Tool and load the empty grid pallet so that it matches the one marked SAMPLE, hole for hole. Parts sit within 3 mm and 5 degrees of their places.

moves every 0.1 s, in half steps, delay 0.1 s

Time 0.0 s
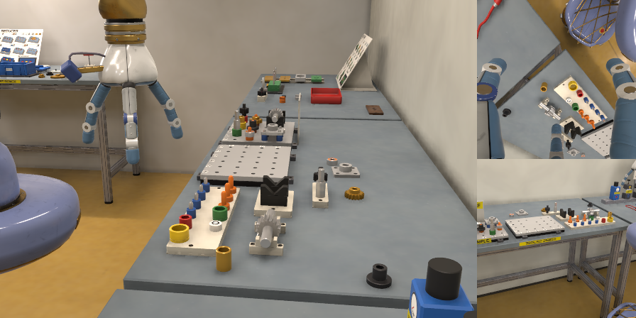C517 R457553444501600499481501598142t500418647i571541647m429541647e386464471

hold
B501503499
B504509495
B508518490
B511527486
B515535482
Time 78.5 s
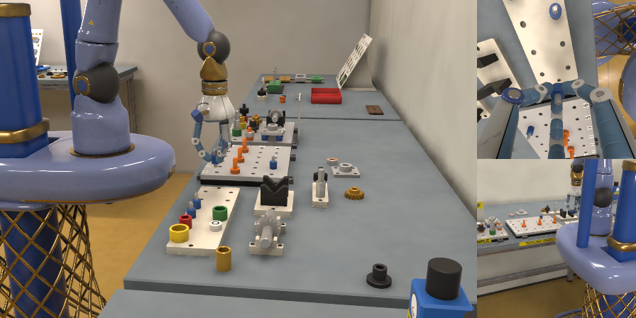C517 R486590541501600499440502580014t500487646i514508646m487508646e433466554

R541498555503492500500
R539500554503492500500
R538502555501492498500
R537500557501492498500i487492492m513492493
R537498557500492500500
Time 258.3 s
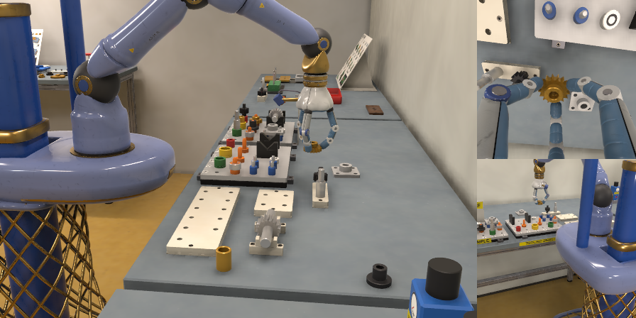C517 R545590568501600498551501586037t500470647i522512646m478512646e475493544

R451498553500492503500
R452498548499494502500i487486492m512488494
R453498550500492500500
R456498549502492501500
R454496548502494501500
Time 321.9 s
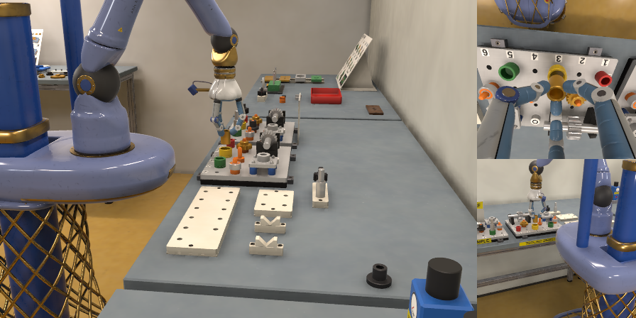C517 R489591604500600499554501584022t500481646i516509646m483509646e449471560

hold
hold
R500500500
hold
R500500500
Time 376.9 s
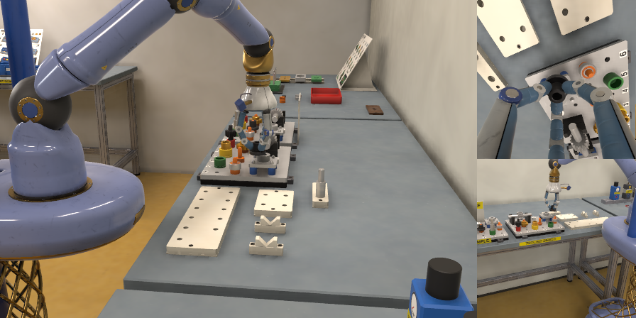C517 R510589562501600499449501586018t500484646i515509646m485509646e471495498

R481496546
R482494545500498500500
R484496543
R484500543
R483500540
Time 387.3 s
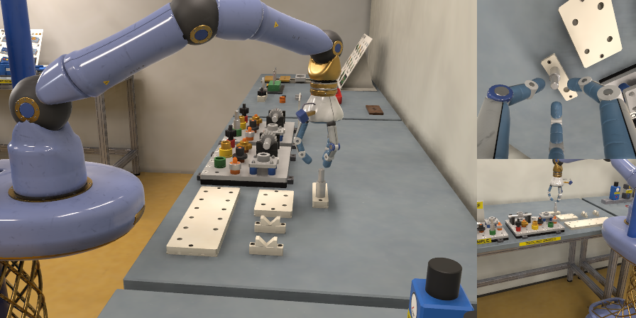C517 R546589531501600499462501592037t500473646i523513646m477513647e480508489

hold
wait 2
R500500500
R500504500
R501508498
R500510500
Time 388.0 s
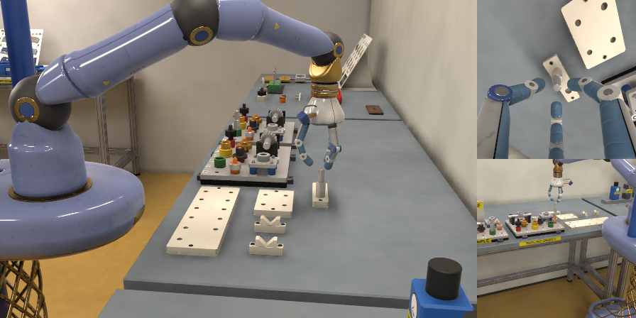C517 R546590531501600499462501592037t500473646i523513646m477513647e481509488

R500510500
R499510502
R499510502
R500510500
R500512500
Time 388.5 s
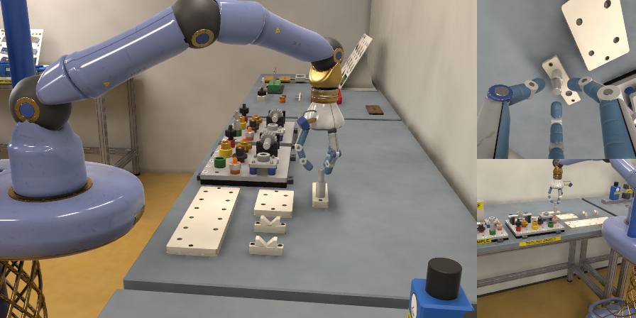C517 R546593531501600499462501592037t500473646i523513646m477513647e481510488

R502512501
R502510501
R500510500
R500512500
R500512500
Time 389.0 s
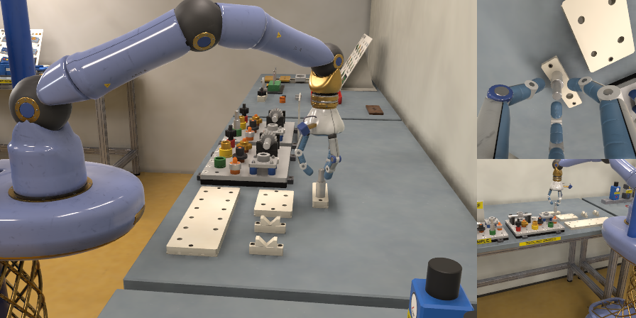C517 R546596531501600499462501592037t500473646i523513646m477513647e482511489

R500512500
R500510500
R500510500
R500510500
R500510500
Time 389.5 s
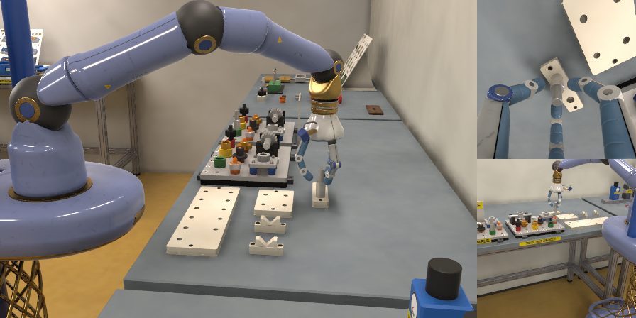C517 R546600531501600499462501592037t500473646i523513646m477513647e483513489

R500512500
R500512500
R500510500
R500510500
R500512500
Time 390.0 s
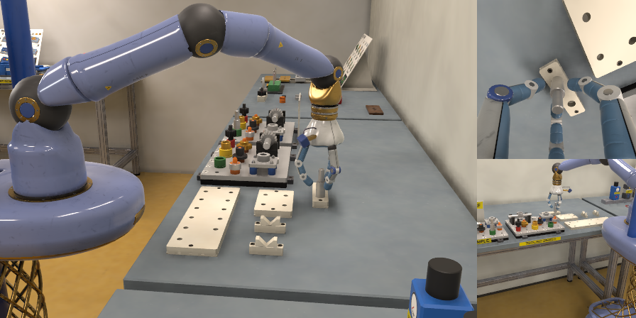C517 R547603531501600499462501592037t500473646i523513646m477513647e483514489

hold
hold
R498500499501502498500
hold
hold
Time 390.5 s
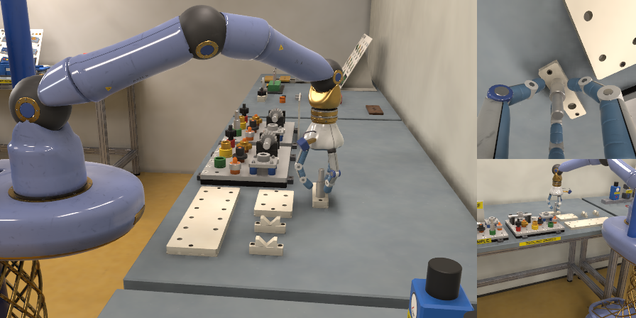C517 R547604531501600499462501593037t500473646i523513646m477513647e483515489

Rt500501500i499499500m502499500
Rt500504500i496498500m505497500
hold
Rt500504500i496498500m505497500
Rt500504500i496498500m505497500
Rt500504500i496497500m505497500
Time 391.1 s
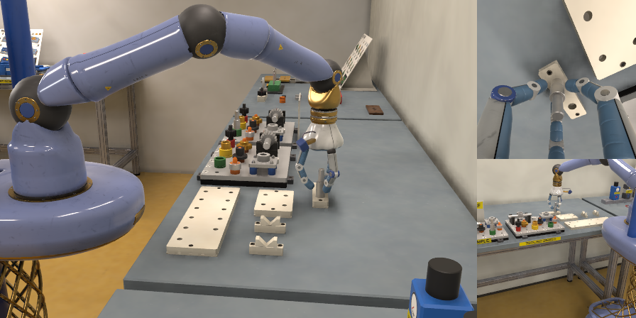C517 R546605531501600500463501593029t500477646i519511647m481511647e483515488

Rt500504500i496497500m505497500
Rt500504500i496497500m500500499
Rt500504500i499500500
R500500500t500504500
Rt500501499i496498498m505497498
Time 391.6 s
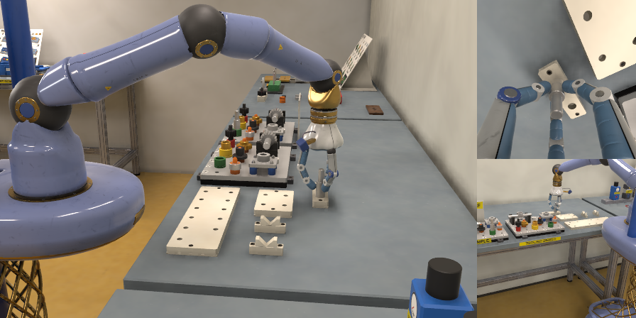C517 R546604531501600500463501593020t500483647i516509647m483509647e483515488

Rt500507496i486492493m515492493
Rt500513492i479487487m522488488
Rt500512494i482490490m517491491
Rt500511495
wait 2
R500496500
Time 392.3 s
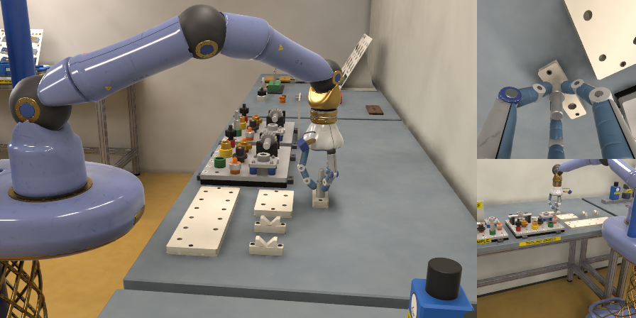C517 R546605531501600500463501593016t500484646i514508646m485507646e483515489

R500490500
R499486502
R500486500
R500488500
R500488500t500512494i482491490m518492491
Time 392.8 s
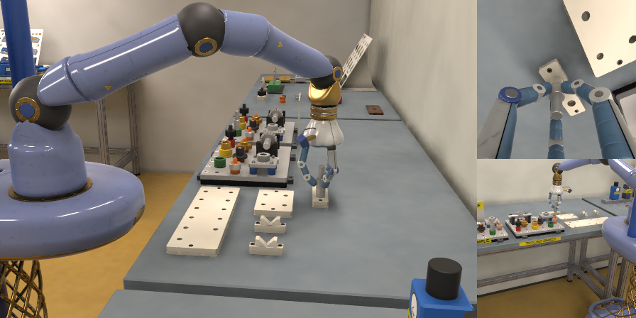C517 R547602531501600500463501593016t500484646i514508646m485507646e483514489

R500486500t500514493i480490488m520491489
R502486501t500515492i478488486m522490487
R502488501t500516491i477488485m523489486
R499494502
hold
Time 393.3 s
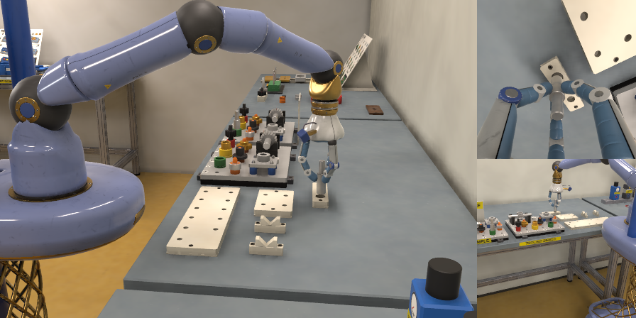C517 R547600532501600500463501593016t500485645i514508646m486508646e482513489

hold
hold
R500490500
R500482500
R500474500
R501470498
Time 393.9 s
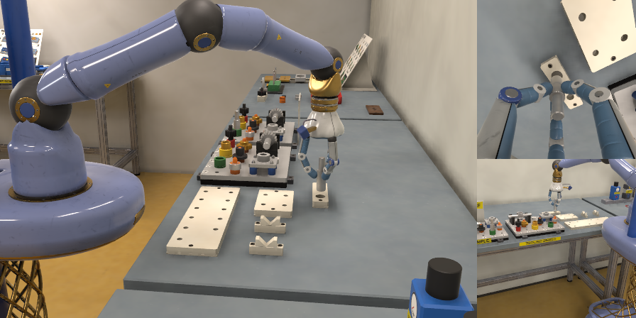C517 R547597532501600499463501593016t500485645i514508646m486508646e482512489

R500464500e497494495
R497460500e497490495
R496460499e493486499
R496460502e492484504
R486468512
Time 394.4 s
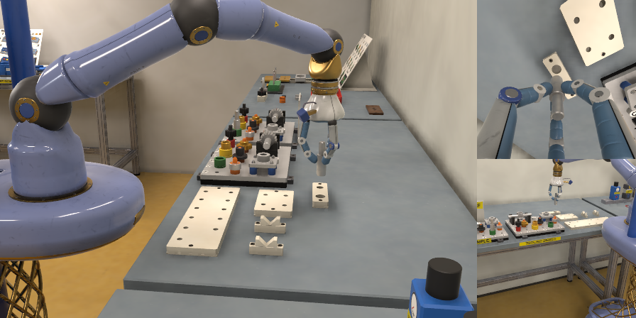C517 R546588532502600500463501593016t500485645i514508646m486508646e480509488

R471476523
R462488529
R460494532
R457498535
R455498538
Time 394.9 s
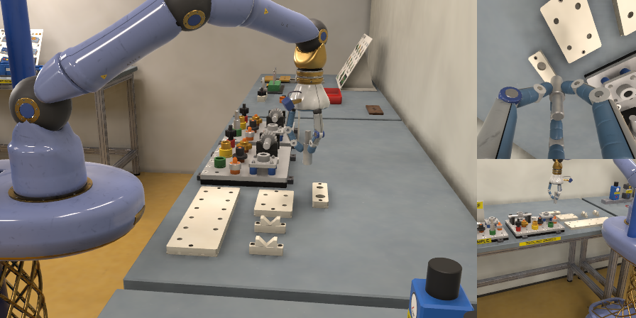C517 R538584539502600499463501593016t500485645i514508646m486508646e477502489

R453498537
R453498537
R453498537
R453500537500500503500
R453498537t500515492i476488484m523489486
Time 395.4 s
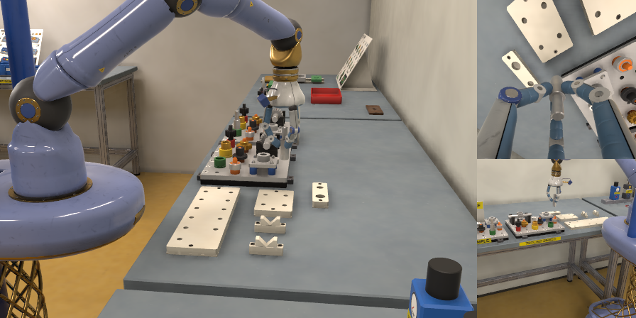C517 R525584549502600499463501593016t500485645i514508646m486508646e473496492

R452496538
R450494537
R450494537
R453498540
R455500538e495494516
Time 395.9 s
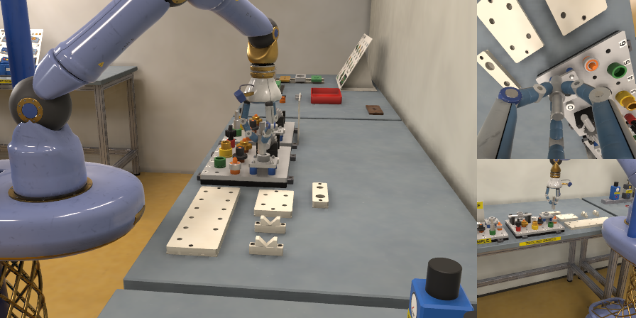C517 R512583559501600500463501593016t500485645i514508646m486508646e469492497

R456500536
R455502534
R456500536
R459498536
R460498535
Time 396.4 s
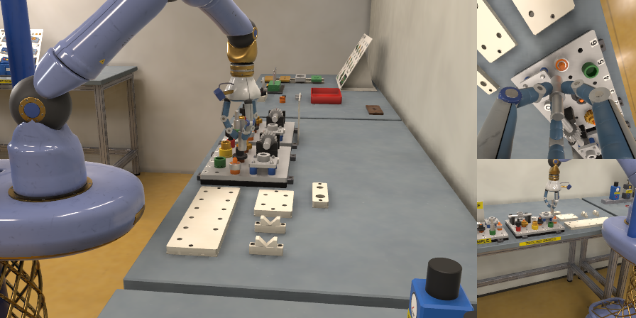C517 R500584569501600499463501593016t500485645i514508646m486508646e466490502

R460496532
R462496529
R465498525
R469502524
R473506522
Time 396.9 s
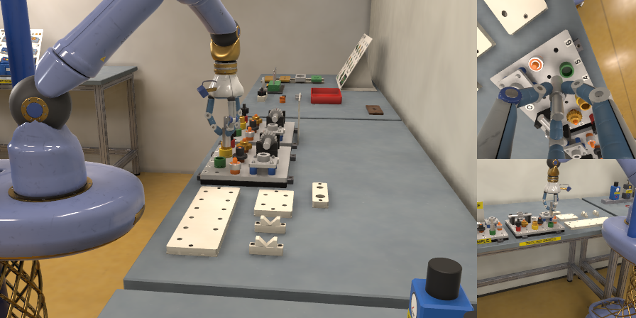C517 R489584577501600499463501593016t500485645i514508646m486508646e464488507

R482514514
R489522504
R496522499m524490486
R497518500
hold
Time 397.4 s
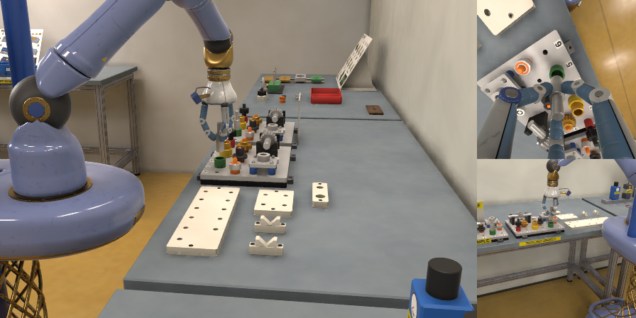C517 R486588580501600500463501593016t500485645i514508646m486508646e464489510

R500502500
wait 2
R500500500
R500502500
R500504500
R499506502503500500500t500514493i475489485
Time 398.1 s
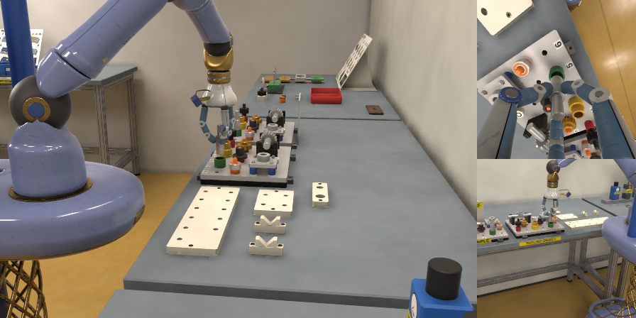C517 R486590580501600500463501593016t500485645i514508646m486508646e464490511

R499506502
R498504499
R500504500
R501504498
hold
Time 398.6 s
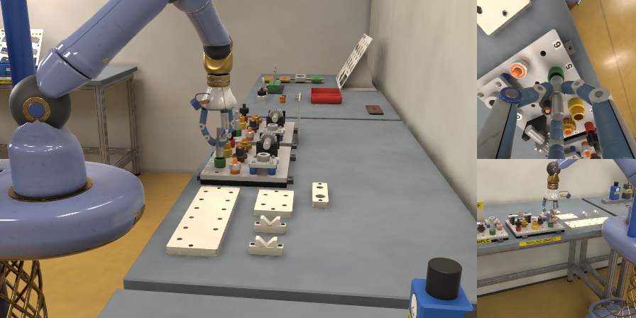C517 R486592580501600501463500593016t500485645i514508646m486508646e465491511

hold
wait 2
R500500500
R500504500
R498506499
R498506499
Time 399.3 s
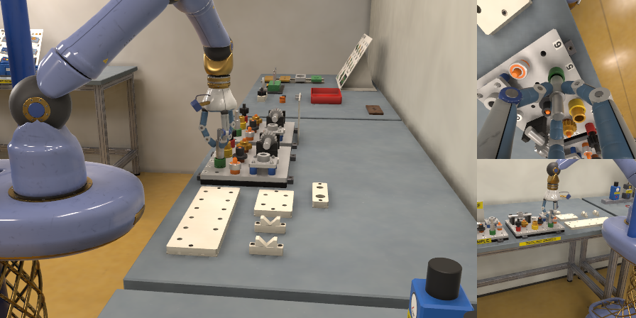C517 R486593580501600501463500593016t500485645i514508646m486508646e465491511

R501506498
R501508498
R498510499
R497510500
R499508502
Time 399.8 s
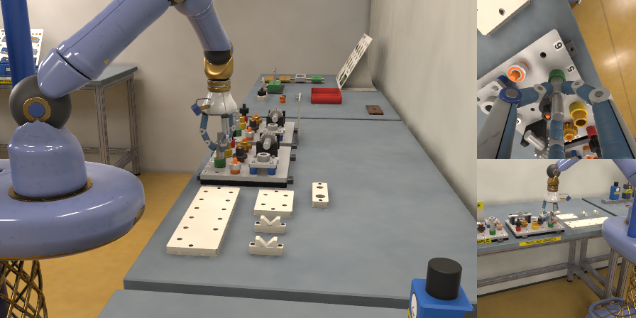C517 R486595580501600501463500593016t500485645i514508646m486508646e466492511

R502506501
R502506501
R502504501
R501502498
R501502498
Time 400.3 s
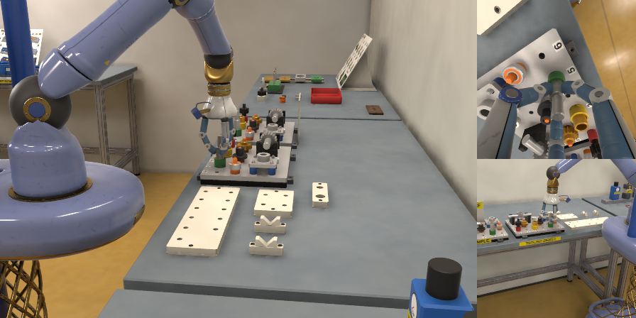C517 R486597580501600501463500593016t500485645i514508646m486508646e467493512

hold
R500502500
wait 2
R500498500
hold
Ri475489484m524491486
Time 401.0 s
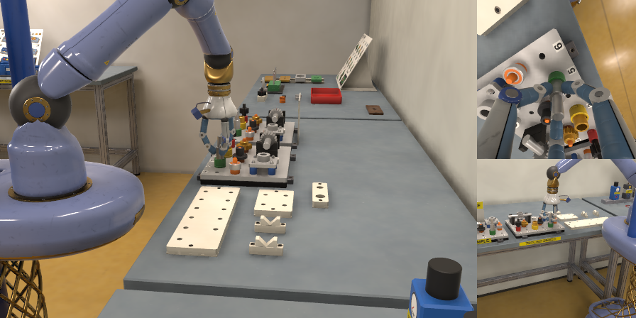C517 R486597580501600501463499593016t500485645i514508646m486508646e466493512

hold
R500500500t500508496i484493491m515494492
Rt500501499i497499499m503499499
Rt500499500i501500500m499500500
Rt500499500i501501500m499501500
Rt500498500i501501500m499501500
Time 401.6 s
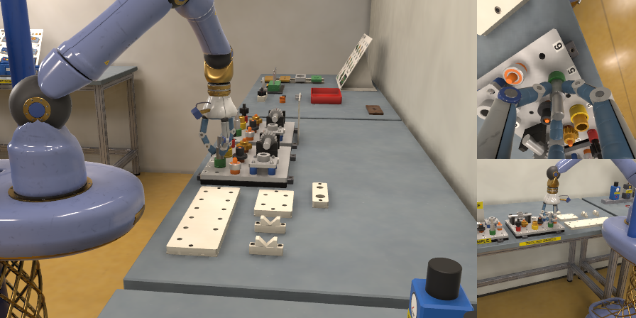C517 R486597580501600501463500593019t500484646i516509647m484509647e466493512

Rt500498500i501501500m498501500
Rt500492500i507504499m493504499
Rt500491501i508505500m493504500
Ri506504500
hold
Rt500498500
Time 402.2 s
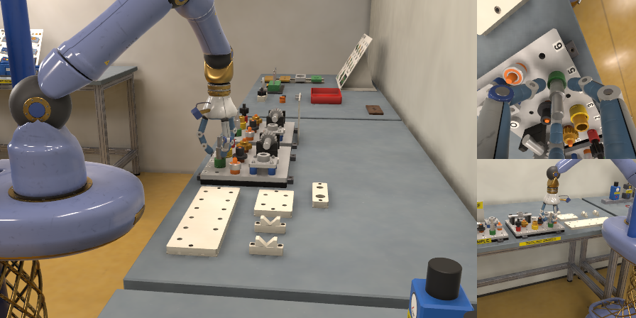C517 R486597580501600501463500593038t500474646i524514647m477513646e466493512

Rt500499500
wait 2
R501494498
R500488497
R498480499
R499474502
R499468502
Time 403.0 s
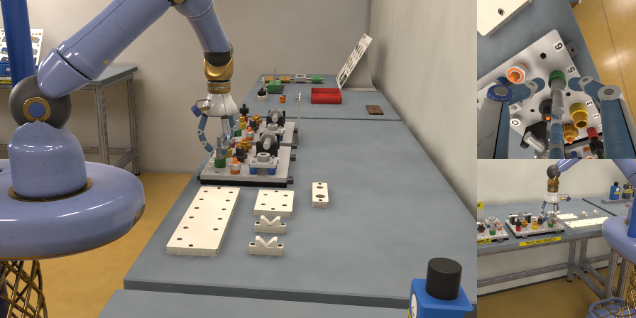C517 R486595580501600501463500593038t500473646i524514647m477513647e466492511

R499464502
R500460500
R500458500t500497500i502501500m497502500
R500456500t500491500i507504500m492505500
R499454494t500486500i512507500m488507500
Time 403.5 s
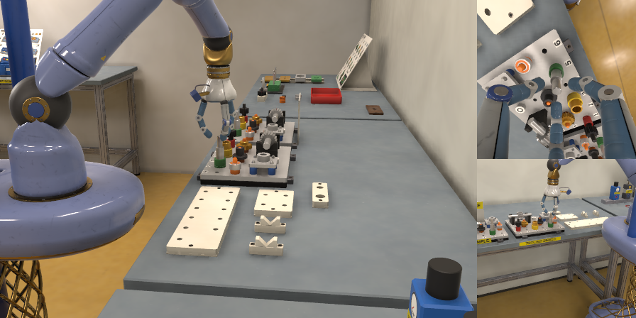C517 R486585580501600501463499593039t500472646i524514647m476514647e462488509

R501458486500498500500t500483500i515509500m485509500
R500464474500496500500t500483500i516510500m484509500
R501476463500494500500t500482500i517510500m483510500
R502486453499492502500t500482500i517510500m483510500
R502490446499492502500t500482500i517509500m483510500
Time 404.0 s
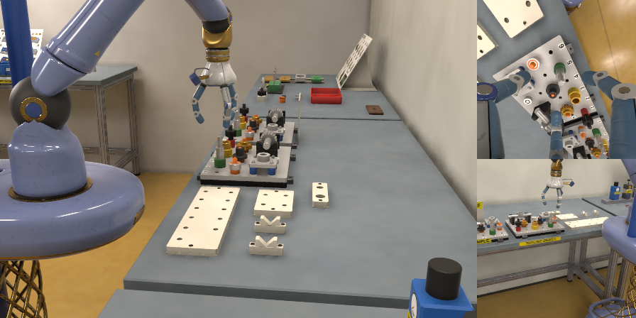C517 R486575575501600501460499592085t500449647i543525647m456525647e458482504

R501490444500492500500t500482500i516509500m484509500
R501490444500494500500t500481499i516509499m484509499
R501490444497494500500t500485499i512507499m488507499e481486462
R502490446497492500500t500493500
R501490447499492502500
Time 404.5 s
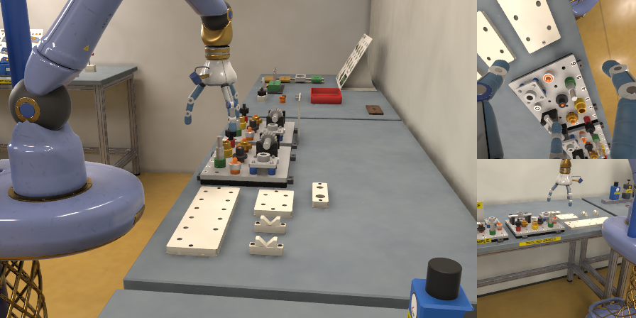C517 R486572560501600501454500589142t500419646i568539647m432539647e452477493

R501490450499494502500
R502492453499494502500
R499492453497494500500
R498492455498494499500
R499492459500496500500
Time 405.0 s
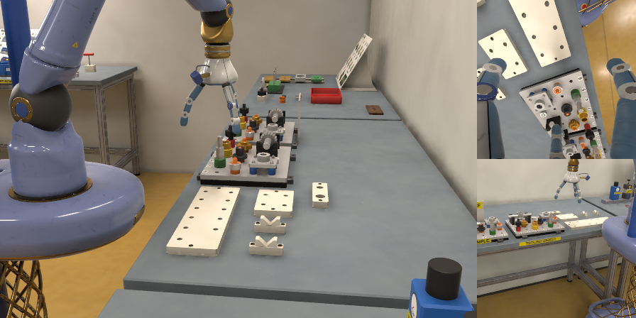C517 R487570546501600500448500586142t500418647i571541646m429541646e445473485

R502494466499496502500
R501494470499496502500
R500494474500496500500
R500494477
R502496484497498500500
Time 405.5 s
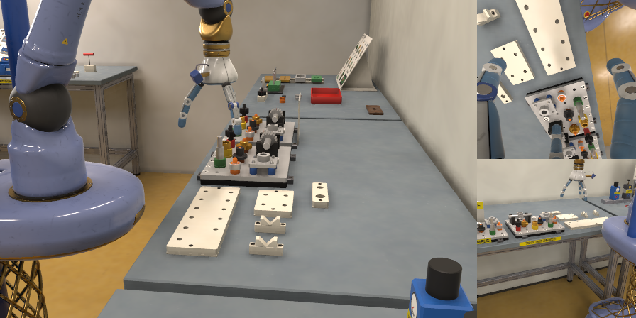C517 R487568537501600501445500583142t500418647i571541646m429541646e438471482

R502498491
hold
hold
hold
hold
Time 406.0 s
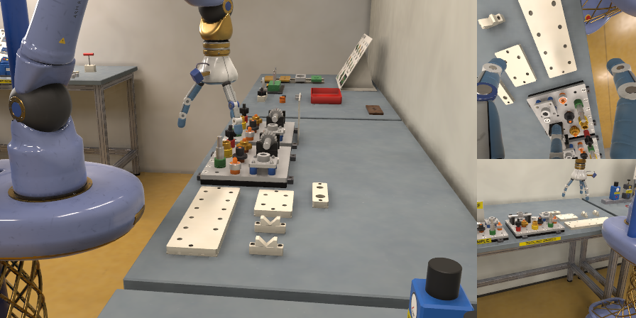C517 R487568535501600499444501583142t500418647i571541646m429541646e437470481

hold
hold
hold
hold
hold
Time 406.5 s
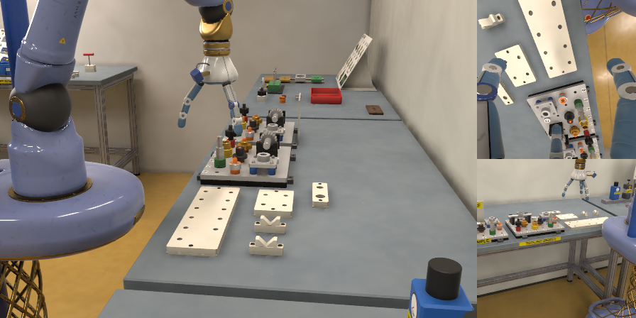C517 R487568535501600499444501583142t500418647i571541646m429541646e437470481

done
